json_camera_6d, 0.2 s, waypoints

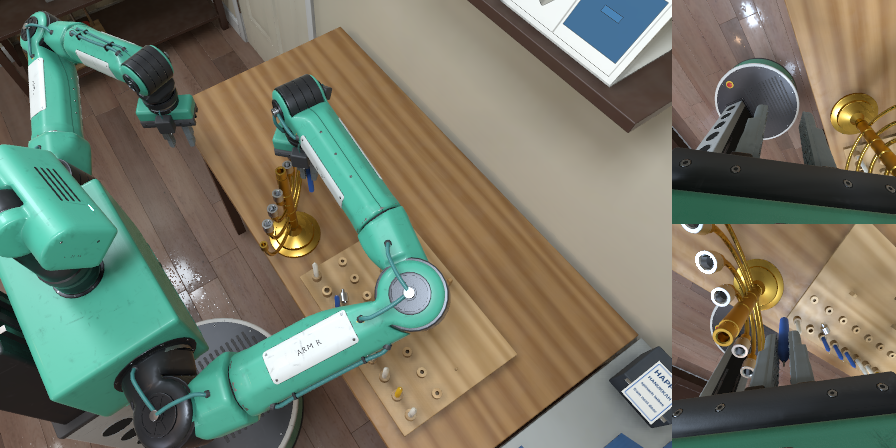R -54 -105 998, 3 48 88, 97 18 -13, 11. L -346 -188 1098, 3 48 88, 100 -5 -1, 34. Base. Camera 1146, -3 -48 -88
{"right": {"position": [-0.054, -0.105, 0.998], "rotation": [0.224, -0.858, 0.463, 0.974, 0.182, -0.134], "gripper": 0.011}, "left": {"position": [-0.346, -0.188, 1.098], "rotation": [-0.036, -0.878, 0.478, 0.999, -0.046, -0.010], "gripper": 0.034}, "base": [0.000, 0.000, 0.000]}

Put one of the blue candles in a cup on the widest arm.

{"right": {"position": [-0.064, -0.155, 0.998], "rotation": [0.223, -0.861, 0.457, 0.974, 0.181, -0.136], "gripper": 0.000}, "left": {"position": [-0.347, -0.188, 1.098], "rotation": [-0.035, -0.877, 0.479, 0.999, -0.045, -0.010], "gripper": 0.034}, "base": [0.000, 0.000, 0.000]}
